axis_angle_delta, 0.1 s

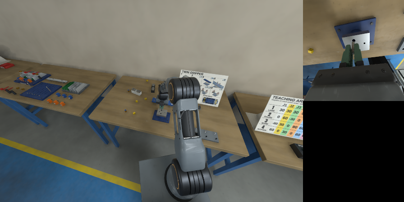R 553 -30 120, -1 0 -100, -42 -91 0, 8. Base. Head -10 46. Camera 20 152 763, 68 -12 -72, -17 -98 0

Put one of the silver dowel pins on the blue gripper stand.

position: 0.0 -0.1 -0.2; rotation: 0.33 -0.94 -0.09 0.1; gripper: 0.0
base: 0.0 0.0 0.0
head: 0.1 0.0
